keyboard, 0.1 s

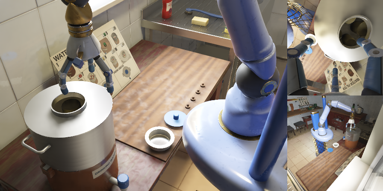R -159 451 638, 0 100 0, -89 0 46, 124, tips 0 -70 147, 61 35 147, -60 35 147. Base. Camera 805, -1 62 79, 100 1 0

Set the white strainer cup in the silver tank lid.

> d17 r2 w13 e3
